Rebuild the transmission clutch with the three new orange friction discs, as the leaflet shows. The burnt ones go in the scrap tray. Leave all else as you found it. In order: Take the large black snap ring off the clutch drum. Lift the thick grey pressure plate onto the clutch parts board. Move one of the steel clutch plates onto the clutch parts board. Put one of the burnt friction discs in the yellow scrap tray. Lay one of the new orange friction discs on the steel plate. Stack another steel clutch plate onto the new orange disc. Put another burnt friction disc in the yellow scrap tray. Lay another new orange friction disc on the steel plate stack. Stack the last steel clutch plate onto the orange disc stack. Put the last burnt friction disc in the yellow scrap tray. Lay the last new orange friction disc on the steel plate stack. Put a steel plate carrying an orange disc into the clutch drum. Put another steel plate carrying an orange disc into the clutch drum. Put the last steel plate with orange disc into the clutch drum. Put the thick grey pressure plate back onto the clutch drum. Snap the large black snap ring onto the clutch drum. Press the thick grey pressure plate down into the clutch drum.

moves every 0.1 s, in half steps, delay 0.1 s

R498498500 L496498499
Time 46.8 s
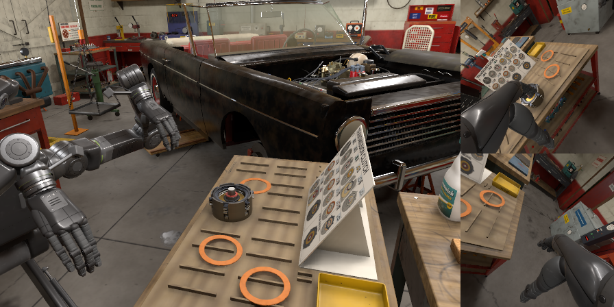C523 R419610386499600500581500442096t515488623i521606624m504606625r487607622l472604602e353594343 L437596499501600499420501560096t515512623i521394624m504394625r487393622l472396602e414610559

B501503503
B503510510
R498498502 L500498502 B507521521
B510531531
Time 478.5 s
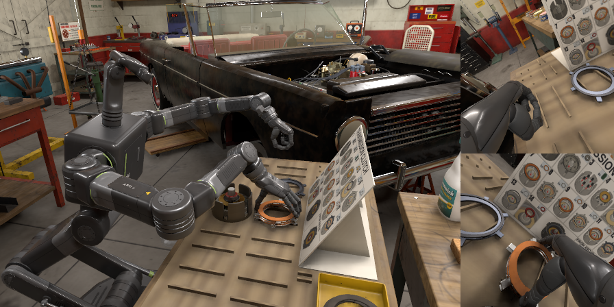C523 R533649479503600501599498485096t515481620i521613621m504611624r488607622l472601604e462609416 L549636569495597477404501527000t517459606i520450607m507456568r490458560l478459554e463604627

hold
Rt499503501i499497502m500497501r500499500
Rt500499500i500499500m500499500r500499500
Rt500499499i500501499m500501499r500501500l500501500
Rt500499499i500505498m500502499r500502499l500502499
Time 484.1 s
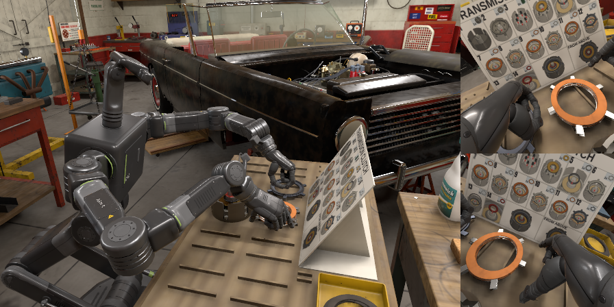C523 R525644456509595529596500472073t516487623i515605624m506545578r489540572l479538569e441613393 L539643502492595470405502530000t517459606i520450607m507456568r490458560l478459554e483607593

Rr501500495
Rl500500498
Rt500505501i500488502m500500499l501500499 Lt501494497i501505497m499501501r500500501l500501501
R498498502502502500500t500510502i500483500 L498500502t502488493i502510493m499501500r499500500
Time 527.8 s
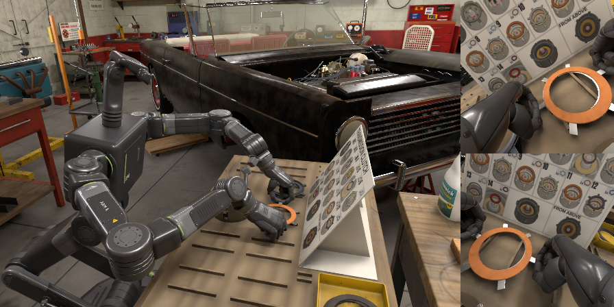C523 R527656460510594532596500471000t517542606i519552607m507544568r490541561l479540555e441618395 L538656499497599485404501529000t517458606i519450607m507457569r490459561l479459555e484608586

L497492497
R498492508 L497492497
R498490508 L497490497
L495490497496500501500
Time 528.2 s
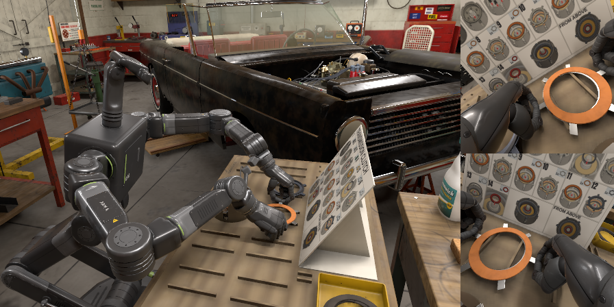C523 R526656460510594532596500471000t517542606i519552607m507544568r490541561l479540555e441618395 L538656499497599485404501529000t517458606i519450607m507457569r490459561l479459555e484608586

R499490506 L495488497494500501500
R499488506 L497490497491502502500
R498486508 L497490497491502502500
R498488508 L497490497489502504500
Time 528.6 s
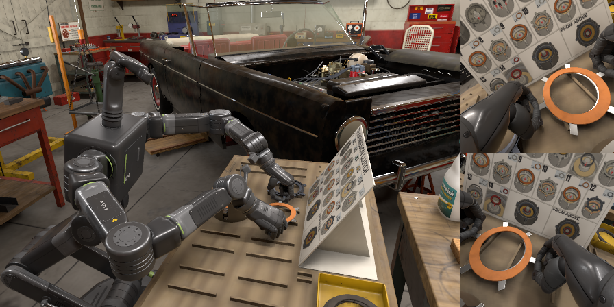C523 R526655460510594532596500471000t517542606i519552607m507544568r490541561l479540555e441617395 L538654499495598481404501530000t517458606i519450607m507457569r490459561l479459555e484608587

R500490508 L497490497489500502500
R501490506 L497490497489500502500
R499490506 L497492497491500502500
R499490506 L495492497493502503500
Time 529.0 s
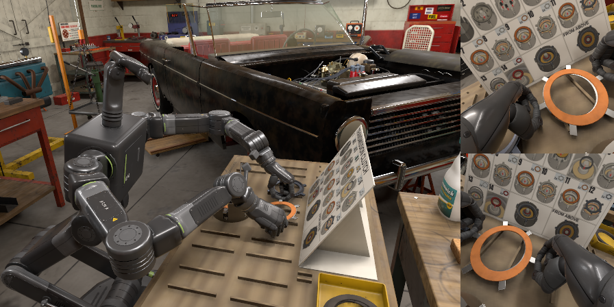C523 R527654460510594532596500471000t517542606i519552607m507544568r490541561l479540555e441617395 L538653499494597475404502529000t517458606i519450607m507457569r490459561l479459555e484610589

Le500494498
hold
L497494495
hold
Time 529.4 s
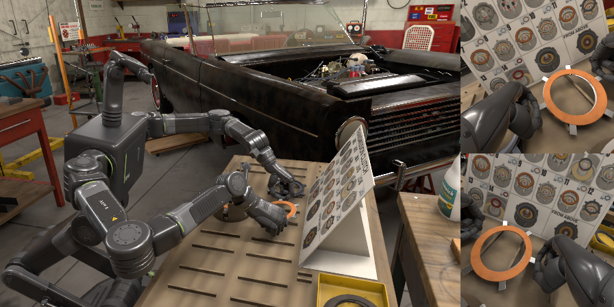C523 R527653460510594532596500471000t517542606i519552607m507544568r490541561l479540555e441616395 L538653498493596473404501530000t517458606i519450607m507457569r490459561l479459555e483609590

hold
R498498508 L497498497500500498500
R498500508 L495498497504500499500
R498502508 L495500497507500497500
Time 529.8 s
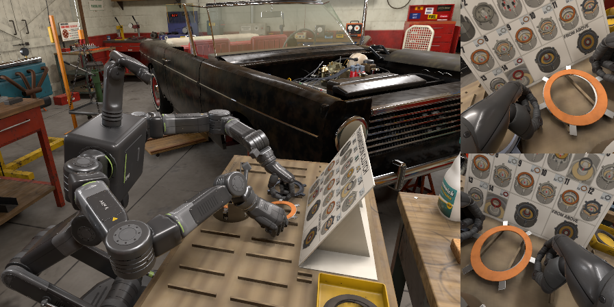C523 R527653460510594532596500471000t517542606i519552607m507544568r490541561l479540555e441616395 L538653498493596473404501529000t517458606i519450607m507457569r490459561l479459555e483609590

R499502506 L495500495509502496500
R498504508 L495504495511502496500
R496504507 L497502495511500496500
R496504507 L495502495509500496500
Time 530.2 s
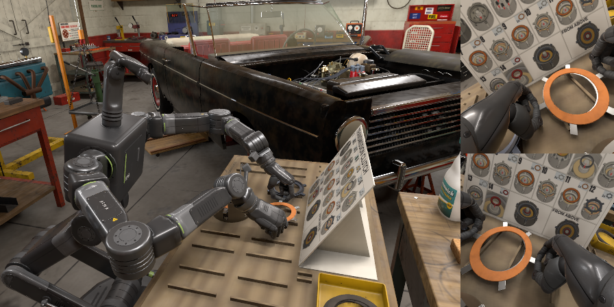C523 R527655460510594532596500471000t517542606i519552607m507544568r490541561l479540555e441617395 L538654499495598480404501529000t517458606i519450607m507457569r490459561l479459555e484608588

R498502508 L495502495509502496500
R499502506 L495502495
R500502508 L495500497
L495500497500500500500
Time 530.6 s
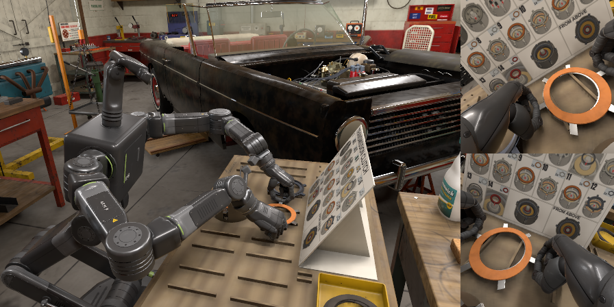C523 R526656459510594532596500471000t517542606i519552607m507544568r490541561l479540555e441617395 L538655499497599485405501530000t517458606i519450607m507457569r490459561l479459555e484608586

R498500508500500500500 L495500497
R498500508500504500500 L495500497500498500500
R498500508500508500500 L495498497500494500500
R498498508500510500500 L495498497500494500500
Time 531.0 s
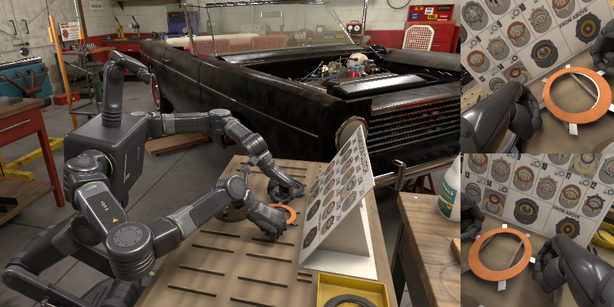C523 R527656460510594532595500470000t517542606i519552607m507544568r490541561l479540555e441618395 L538656499497599485404501529000t517458606i519450607m507457569r490459561l479459555e484608586

R498498508500510500500 L497496495500494498500
R498498508500508500500 L497496495500494498500
R498500510500506500500 L497496497500496500500
hold
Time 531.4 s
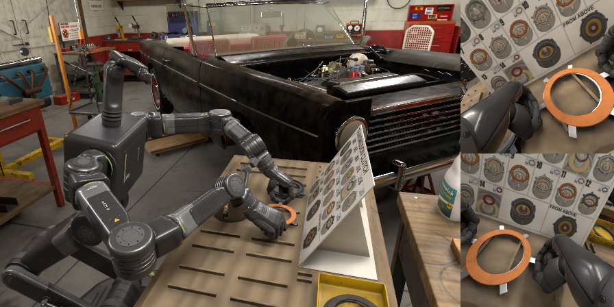C523 R527656460513594532593500463000t516542606i519552607m507544568r490541561l479540555e442618396 L538656499498599485403501523000t517458606i519450607m507457569r490459561l479459555e484608585

L497496497500500500500
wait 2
R498498508
hold
R498496510 L495494495
R498494510 L495490495
R498492508 L497490495498500500500
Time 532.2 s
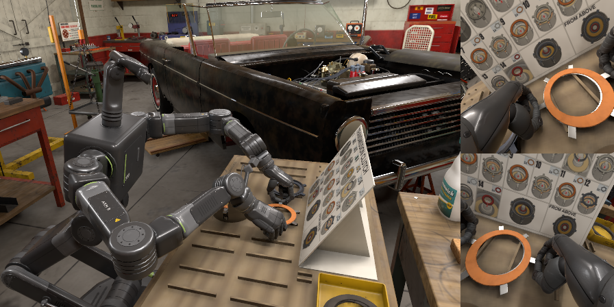C523 R527656460513594531592500462000t516542606i519552607m507544568r490541561l479540555e442618396 L538656499498599485403501523000t517458606i519450607m507457569r490459561l479459555e484608585

R498490508 L495488495496502501500
R498490508 L495490495494502501500
R498488508 L495488497491502502500
R498488508 L495490497489500502500
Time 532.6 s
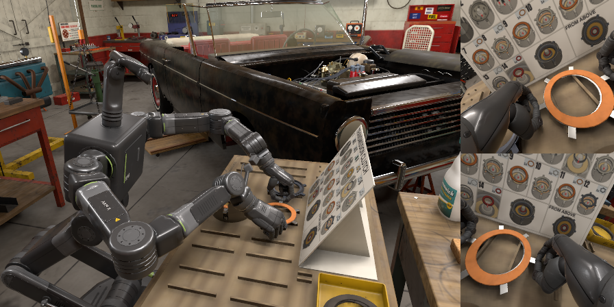C523 R527655460513594531592500462000t516542606i519552607m507544568r490541561l479540555e443618396 L538654499497598482403501523000t517458606i519450607m507457569r490459561l479459555e484608585

R498488508 L495488497489500502500
R498488508 L495488497489502502500
R499486506 L495488497491502504500
R498488508 L497490497491500502500
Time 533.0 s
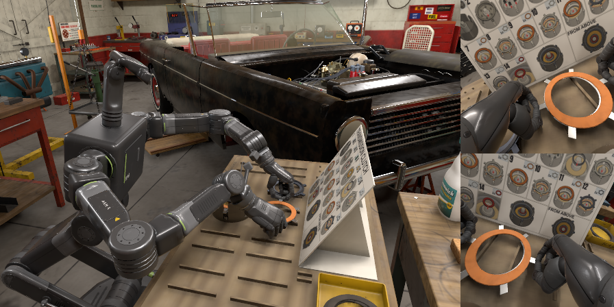C523 R526654460513594531592500462000t516542606i519552607m507544568r490541561l479540555e443617396 L538653499496597476403501523000t517458606i519450607m507457569r490459561l479459555e484609588

R499490506 L497492495493500503500
hold
hold
hold
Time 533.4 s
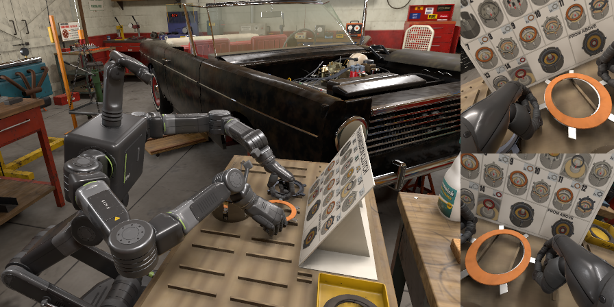C523 R526653460513594531592500462000t516542606i519552607m507544568r490541561l479540555e443617396 L538652498494596472403500522000t517458606i519450607m507457569r490459561l479459555e484609589

R498494508 L495494497
R498492508
R498488508 L495490497
R499484506 L495486497
R499480506 L495480497
R496476507 L493478496
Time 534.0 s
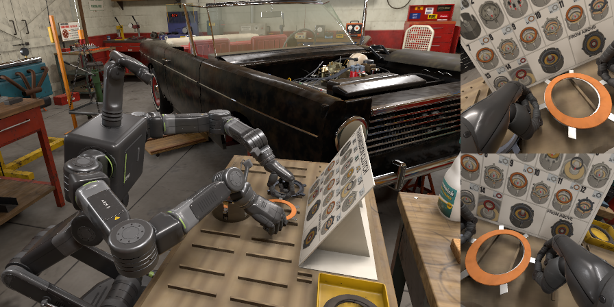C523 R526652460513594531592500462000t516542606i519552607m507544568r490541561l479540555e443616396 L538651498494596472403500522000t517458606i519450607m507457569r490459561l479459555e483609589

R496472507 L493474496e500484498
R494468507 L492472498
R494466507 L492468498
R494466509 L492466498
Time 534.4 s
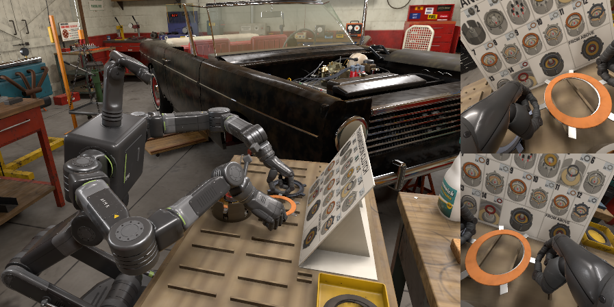C523 R526647460513594531592500462000t516542606i519552607m507544568r490541561l479540555e443614396 L537647499494596472403500522000t517458606i519450607m507457569r490459561l479459555e483606589

R496464509e507480504 L493464496
R495462511 L491464496
R491466510 L486468497
R485470511 L484470500
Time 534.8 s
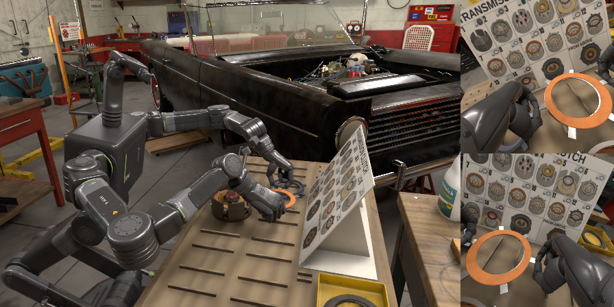C523 R525641460513594531592500462000t516542606i519552607m507544568r490541561l479540555e444611396 L537641499494596472403500522000t517458606i519450607m507457569r490459561l479459555e483603590

R481474512 L477474501
R476478515 L473478502
R472484516 L468484505
R467486517 L463486508
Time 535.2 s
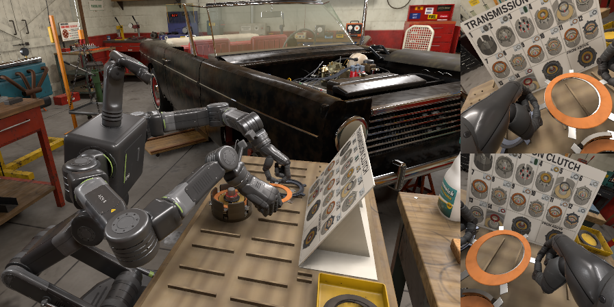C523 R523637461513594531592500462000t516542606i519552607m507544568r490541561l479540555e443609395 L534637500494596472403500522000t517458606i519450607m507457569r490459561l479459555e483601591

R465490519 L459488509e494490519
R463492520 L459490509
R463494518 L461492510
R463494518 L461496508
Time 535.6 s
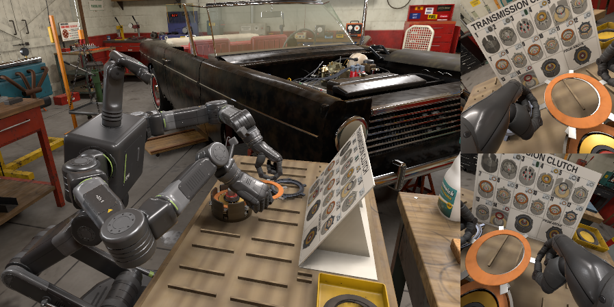C523 R515635464513594531592500462000t516542606i519552607m507544568r490541561l479540555e441608394 L527635502494596472403500522000t517458606i519450607m507457569r490459561l479459555e481600596

R465494519 L461496508
R465494519 L459496509
R465496519 L459496509
R463496518 L459498509
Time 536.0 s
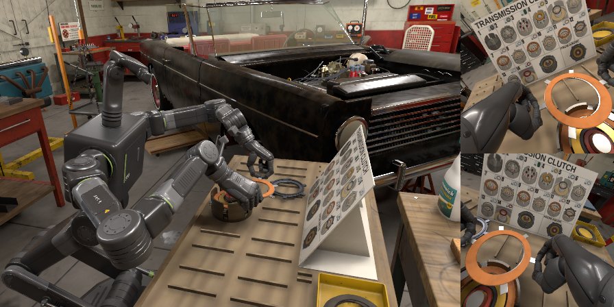C523 R508635466513594531592500462000t516542606i519552607m507544568r490541561l479540555e440608393 L520635505494596472403500522000t517458606i519450607m507457569r490459561l479459555e480600600

R463496518 L459498509
R463496518 L459496507e493494515
R463496518 L461496508
R463496518 L461494508
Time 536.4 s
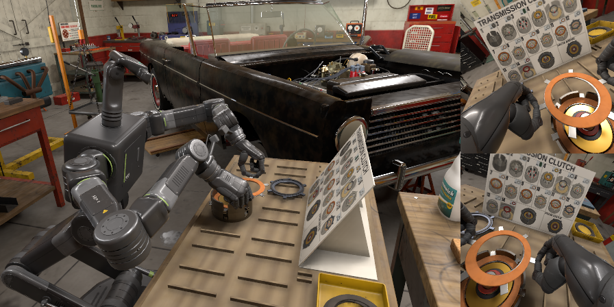C523 R501635468513594531592500462000t516542606i519552607m507544568r490541561l479540555e439608392 L512635507494596472403500522000t517458606i519450607m507457569r490459561l479459555e478600604

R465498519 L461498508
R467498517 L463500508
R472498516 L466502506
R475500513 L470504503
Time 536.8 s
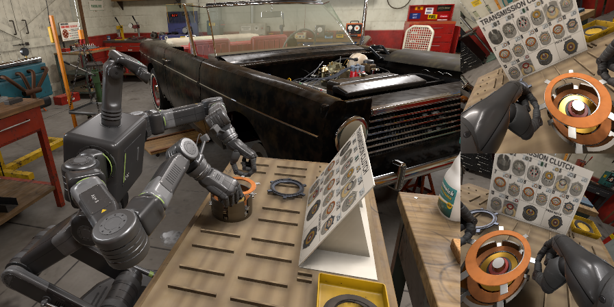C523 R494635471513594531592500462000t516542606i519552607m507544568r490541561l479540555e439607392 L506635510494596472403500522000t517458606i519450607m507457569r490459561l479459555e477600607

R481504510 L479506501
R488510509 L486508499
R494510507 L490510498
R496508507 L494508499
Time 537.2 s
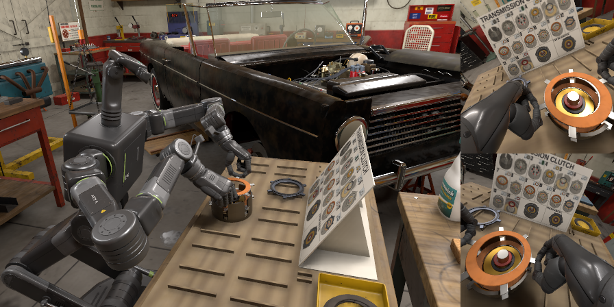C523 R491636472513594531592500462000t516542606i519552607m507544568r490541561l479540555e438608392 L502637511494596472403500522000t517458606i519450607m507457569r490459561l479459555e476601608

R499506506 L495506497
R499504506 L497502497
R499500506
hold
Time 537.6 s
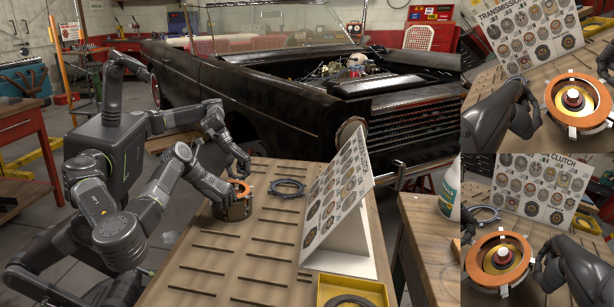C523 R491638472513594531592500462000t516542606i519552607m507544568r490541561l479540555e438609392 L501639511493596472403500522000t517458606i519450607m507457569r490459561l479459555e476602608

hold
L497498495
R497498505
R497500505 L497500495
R497502505500500500500 L495502495
R497504505 L495504495498502500500
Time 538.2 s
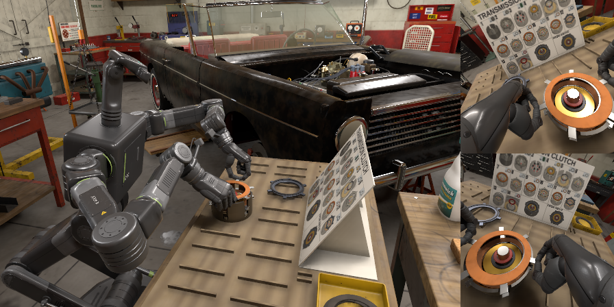C523 R490639472513594531592500462000t516542606i519552607m507544568r490541561l479540555e438609392 L502639511493596472403500522000t517458606i519450607m507457569r490459561l479459555e476602608

R497506505 L495504495
R497506505 L495504495e502496498
R497506503 L495504495
R499504504 L495504495
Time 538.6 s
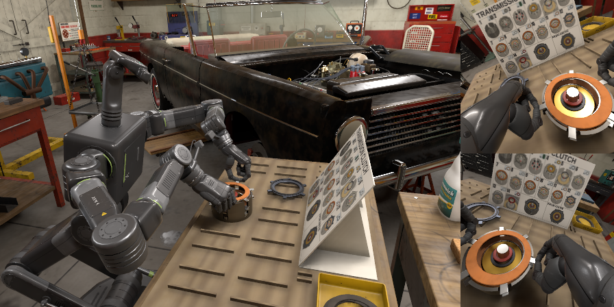C523 R490641472513594531592500461000t516542606i519552607m507544568r490541561l479540555e438610391 L502641510493596472403500523000t517458606i519450607m507457569r490459561l479459555e476602608

R499504506 L497504497
R499504506 L495506497
R499506506 L495506497
R499506506 L495506497
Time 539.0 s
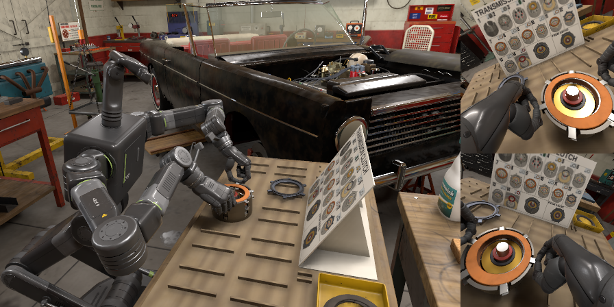C523 R490642472513594531592500461000t516542606i519552607m507544568r490541561l479540555e438611391 L501642510493596472403500523000t517458606i519450607m507457569r490459561l479459555e476603609

R499506506 L495506497
R499504506 L497506497
R501506506 L497506495
R501506506 L497506495
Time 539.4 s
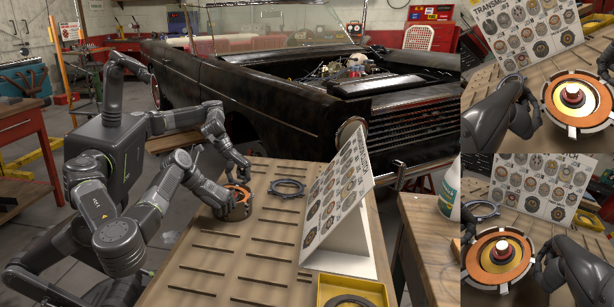C523 R490644472513594531592500461000t516542606i519552607m507544568r490541561l479540555e437612391 L501644510493596472403500523000t517458606i519450607m507457569r490459561l479459555e476604609

R499506506 L495506495
R499504506 L495504497
R499504506 L495504497
Re503494503
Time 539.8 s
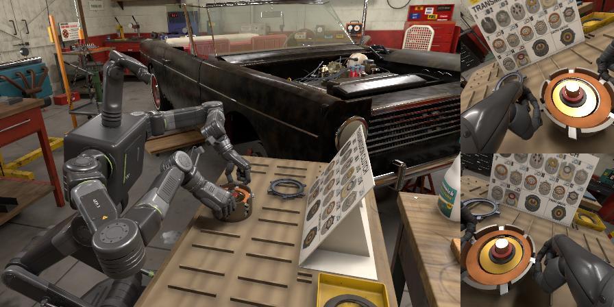C523 R490645472513594531592500461000t516542606i519552607m507544568r490541561l479540555e437613391 L501646510493596472403500523000t517458606i519450607m507457569r490459561l479459555e476605609

R498498502500500500500e500500500 L498498502500500500500
R499496504 L496498499
L497498497
hold
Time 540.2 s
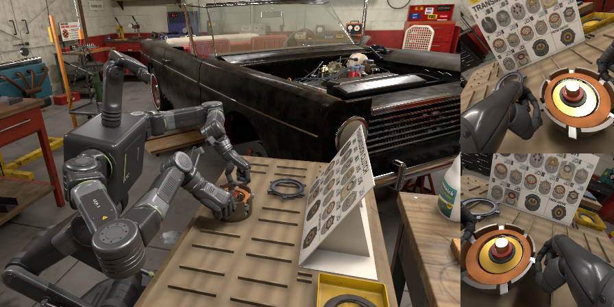C523 R490646472513594531592501461000t516542606i519552607m507544568r490541561l479540555e437613391 L501646511494596472403500523000t517458606i519450607m507457569r490459561l479459555e476605609

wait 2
R499496506 L497498495500502500500
R499498506
R499498504 L497498497
L498498500500502498500
R498498502498500500500 L498498500502502498500
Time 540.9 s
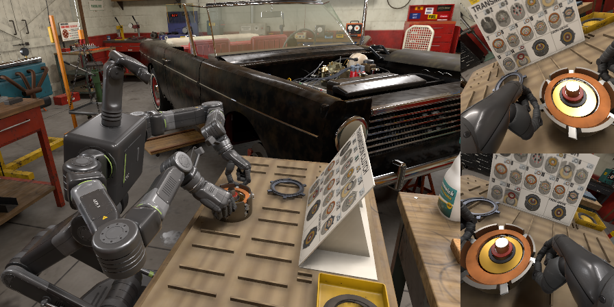C523 R490646472513594531592500461000t516542606i519552607m507544568r490541561l479540555e437613391 L501646510493596472403500523000t517458606i519450607m507457569r490459561l479459555e476605609

R498498500496500499500 L500498502504500499500
R498498498496500501500 L499498504504500499500
R497498497496500501500 L501500506505500497500
R497496495494500501500 L500498508507500497500
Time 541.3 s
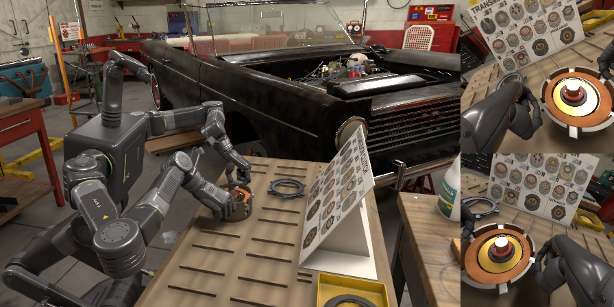C523 R490646471512595529592500461000t517542606i519552607m507544568r490541561l479540555e438613391 L502646511494596474403500524000t517458606i519450607m507457569r490459561l479459555e476604608

R495496495494500501500 L500498508507500497500
R497498495495500503500 L501498506504500499500
R497498497495500503500 L501498506502500498500
hold
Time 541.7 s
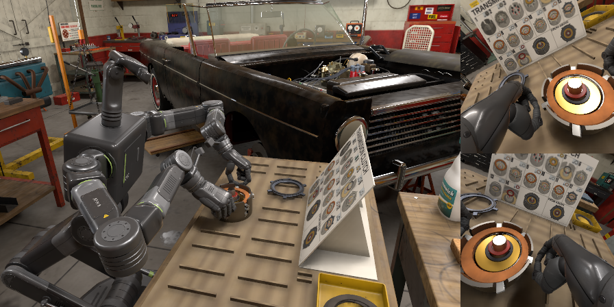C523 R489646470512596526592499461000t517542606i519552607m507544568r490541561l479540555e438612392 L502646512495597477403501524000t517458606i519450607m507457569r490459561l479459555e476604608

R498498500
hold
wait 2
R502498500 L502498500
R507498497500498500500 L508498500
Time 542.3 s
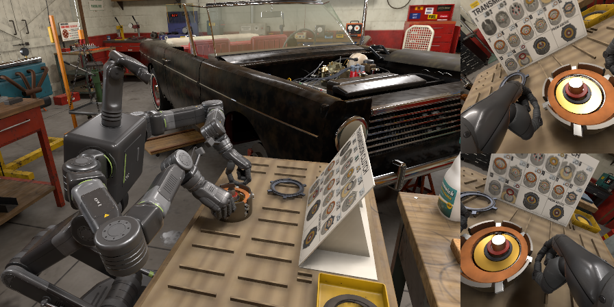C523 R489646470511596525592500461000t517542606i519552607m507544568r490541561l479540555e438612392 L502646513496597478403501524000t517458606i519450607m507457569r490459561l479459555e476603608

R514496493500496500500 L515498499498498502500
R522496486500496500500 L521498499496498501500
R531496482500496500500 L530498497494498501500
R539496482500496500500 L540498495494498501500
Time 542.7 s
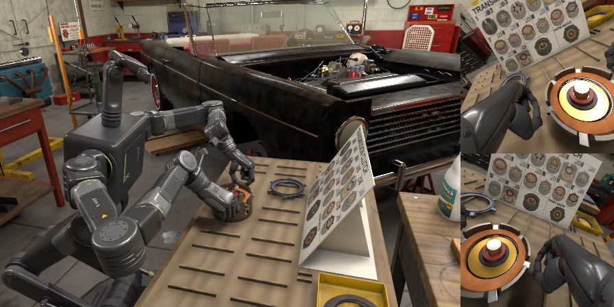C523 R493646468510596525593500463000t517542606i519552607m507544568r490541561l479540555e437612391 L506646512495597476403501523000t517458606i519450607m507457569r490459561l479459555e476604608

R549496484502496500500 L549498493
R554496488 L557496495496498501500
R562498490500498498500 L563498494e507500485
R566498490 L567502495
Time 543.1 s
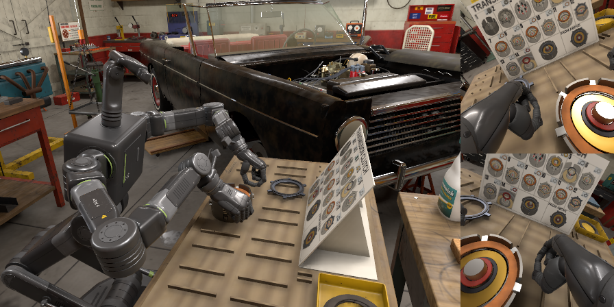C523 R503646465509596526594501465000t517542606i519552607m507544568r490541561l479540555e437612391 L517646511494596473402500522000t517458606i519450607m507457569r490459561l479459555e477606606

R568500491500500498500 L567502495498500500500
R567500495502500498500 L566500497
R562500506 L562500506
R555500521 L555500519498498498500
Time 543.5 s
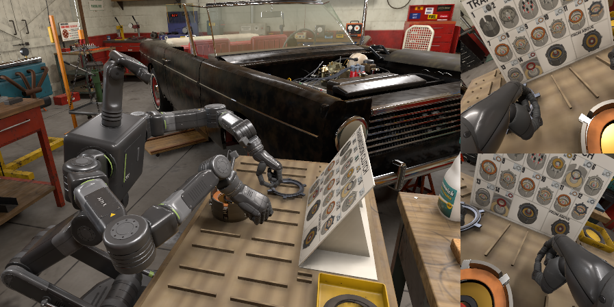C523 R518646463509596527594501466000t517542606i519552607m507544568r490541561l479540555e442613394 L531646510494596472402500522000t517458606i519450607m507457569r490459561l479459555e479606602

R544500539500500498500 L543498537
R535500553 L534498551498498500500e490498526
R530500564500498498500 L527498562
R528500566 L526500565498498500500
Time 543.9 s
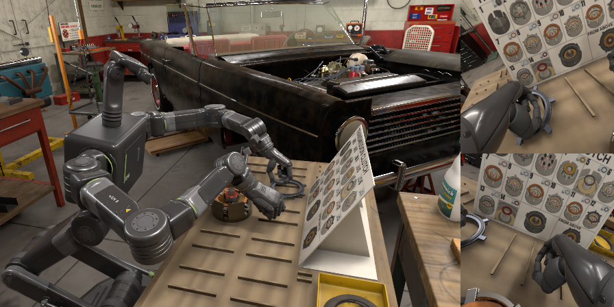C523 R527647471509596527594501466000t517542606i519552607m507544568r490541561l479540555e450613402 L540647517494596471402500521000t517458606i519450607m507457569r490459561l479459555e479607603

R528498568502500498500 L524500565
R526500567502500498500 L524504567
R528500566 L526504565
R528502564 L525502561498500500500
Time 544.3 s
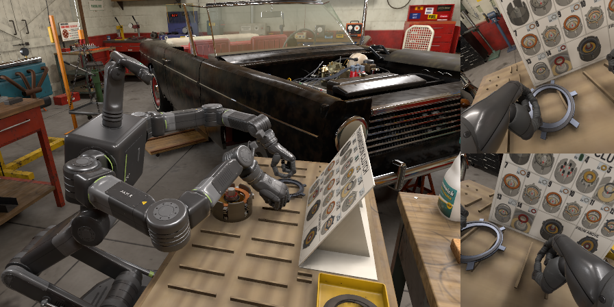C523 R533647485509595528594501467000t517542606i519552607m507544568r490541561l479540555e459614413 L545648531495595470402501520000t517458606i519450607m507457569r490459561l479459555e475608611

R524506557 L521504550e488502516
R520510548500498498500 L517506541
R515510532 L513508525500498500500
R510512519 L509512514
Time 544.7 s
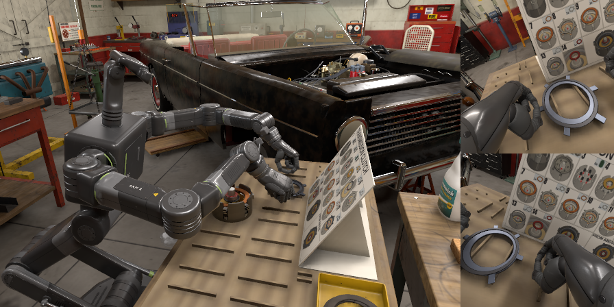C523 R538649496510595528595500468000t517542606i519552607m507544568r490541561l479540555e465614423 L550649541495595469402501520000t517458606i519450607m507457568r490459561l479459555e472609615

R508512510 L507512504
R506512508 L504512501
R505510507 L502512498
R505508505 L502508498
